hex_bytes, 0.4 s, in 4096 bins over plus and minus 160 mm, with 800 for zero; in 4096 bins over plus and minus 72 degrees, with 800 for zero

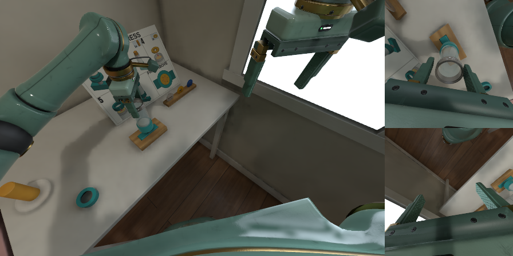R 167 175 233, 0 100 0, -98 0 -20, 110. L -186 337 334, 0 100 0, 6 0 -100, 62. Base. Camera 511, 0 81 59, 100 0 0

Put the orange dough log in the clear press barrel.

80080080080080080000071C7FE5407F97FB767702800800800
